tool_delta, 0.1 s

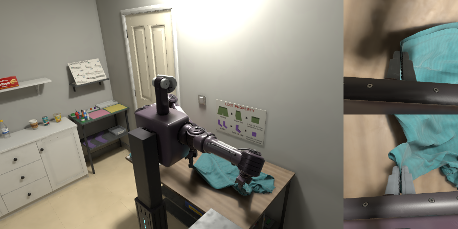R 359 969 1104, -8 96 28, 71 -14 69, 3. L 76 964 1351, 0 100 0, 47 0 88, 3. Base. Camera 1100, -3 39 92, 100 7 0

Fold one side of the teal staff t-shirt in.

R500499499500500500497 L500499489500500500503 B500500500
